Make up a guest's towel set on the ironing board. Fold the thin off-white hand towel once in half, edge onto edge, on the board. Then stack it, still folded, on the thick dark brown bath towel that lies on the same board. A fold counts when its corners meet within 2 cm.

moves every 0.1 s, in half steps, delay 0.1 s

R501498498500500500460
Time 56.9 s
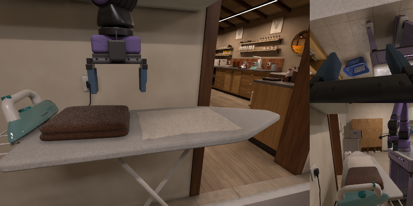C516 R482518337500600500597500523094e547393304

R501500508500502500460
R498502526500508500466
R499506549500514500500
R501514573500518500500
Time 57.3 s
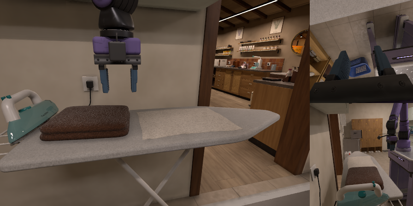C516 R481519343500600500599500517052e545395307

R501518590502522501500
R499518596502526501500
R498516600500528500500
R501516607500528500500
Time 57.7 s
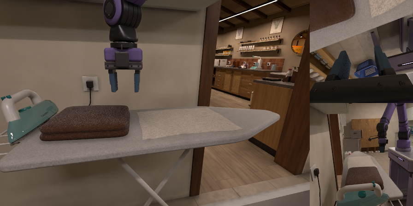C516 R481523365500600500600500498052e539401318

R502518608502526501500
R502522608502528501500
R501526603502530501500
R498528598500530500500
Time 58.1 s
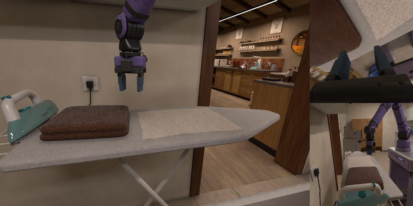C516 R481528389500600500597500476052e534410330

R496528596501528498500
R496530596502522501500
R498538593502518501500
R499546589502516501500
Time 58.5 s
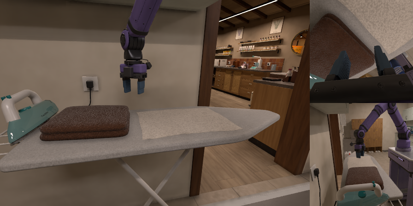C516 R480536411500600500591500459052e529423343

R497544582502514501500
R499540579502514501500
R499532562502512501500
R497522538500508500500
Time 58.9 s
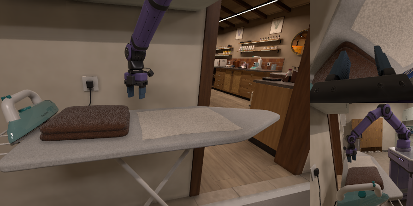C516 R480545428500600500586500449052e526437354

R497512520500504500500
R500504507
hold
hold
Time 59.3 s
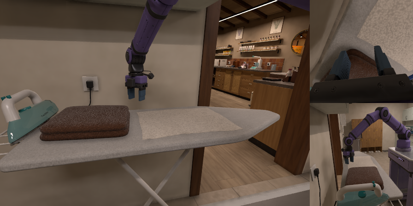C516 R479547431500600500585500448052e525440356

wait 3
R501496496
hold
hold
R501500498500502500472
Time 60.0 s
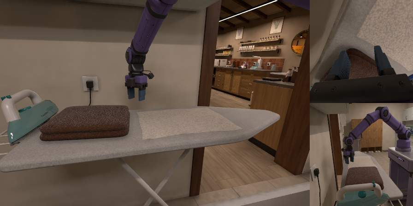C516 R479547431500600500585500448052e525440356

R503510502
R504526508
R505542511
R503552510
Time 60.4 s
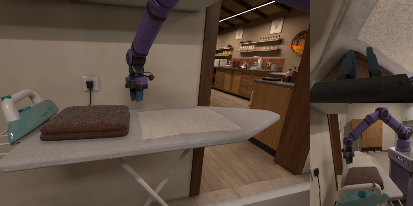C516 R480551432500600500585500447024e524444358

R504554505
R504548501
R501534498
R500522497
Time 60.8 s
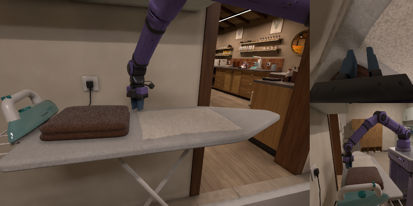C516 R480563433500600500585500447024e523451362

R498516499
R500514497500500500496
R504510495
R505510496500500500490
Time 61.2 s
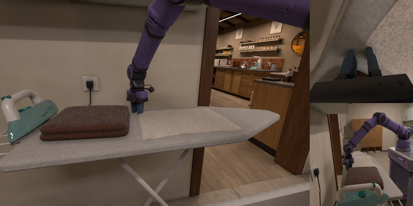C516 R480565433501600500585499447020e522452362

R506510495
R506510495502500501494
R508510493502500501495
R508510493
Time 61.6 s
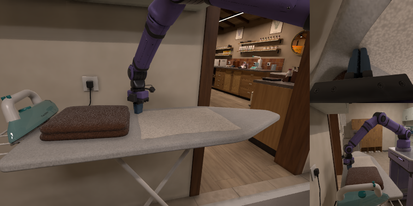C516 R481565433500600501585500447003e523451362

R509510492
R510506493
R515500493502498504500
R522494491506496509500
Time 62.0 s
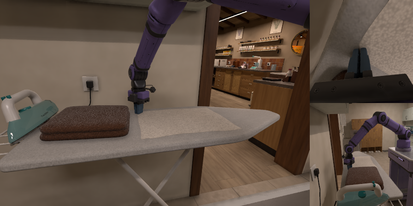C516 R482565432499600501585501447003e524449362

R527486490506494512500
R530478493507492515500
R536480492508486516500
R541484488508482516500
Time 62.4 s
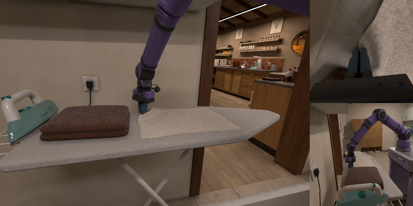C516 R488562431489599506587512452003e533440363

R544486488505478516500
R545490489505476516500
R552494491505476516500
R555494493505474516500
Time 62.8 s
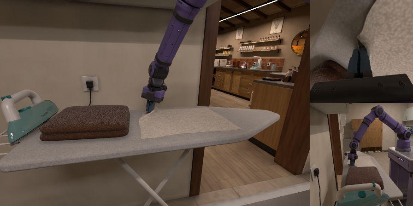C516 R498561428476597508592525469003e551433369

R554496497503472517500
R550498500501472516500
R549498501502472514500
R549496501499472514500
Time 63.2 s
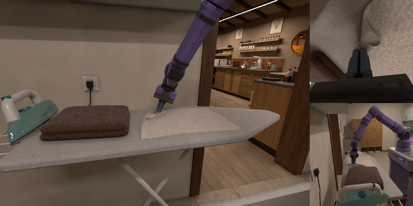C516 R509560428464593504593536489003e573433377

R549494504499472514500
R550496507501470513500
R552498511499470512500
R551500515498470509500
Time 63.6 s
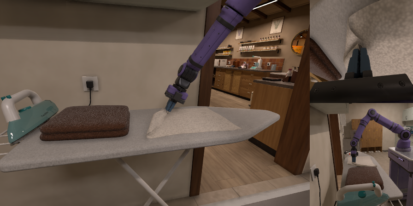C516 R520560429455589495589545510003e593439382

R549500514498470506500
R548498513498468506500
R548498516498468506500
R549500518496468505500
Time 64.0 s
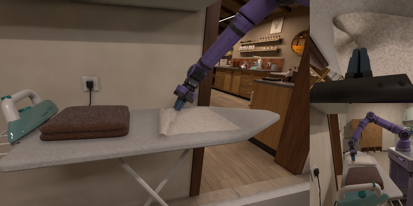C516 R531560433453587483581550530003e604445385

R547500517496468505500
R545498516498470506500
R550500517499470504500
R553498519498468503500
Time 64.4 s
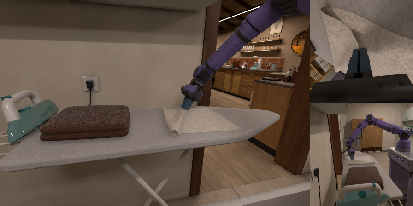C516 R542560437455584470570554547003e611451387

R555498520499468502500
R558500523499470502500
R557502524499470502500
R553502526499472502500
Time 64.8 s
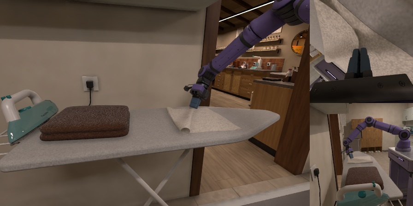C516 R556561443463583458554556563003e614458390

R537500520498478499500
R525498511498486499500
R510498503500494500500
R504498501
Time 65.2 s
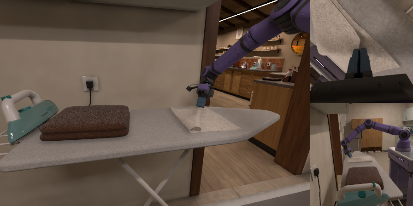C516 R563561446468582453546557568003e614462391

hold
hold
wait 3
R497498498
hold
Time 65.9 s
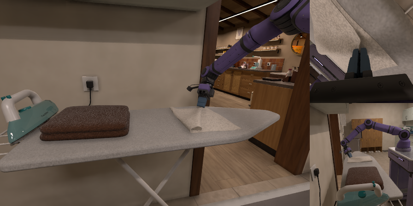C516 R563561447468582453546557568003e614462391

hold
hold
R498484486505502496500
R497470473508506493500
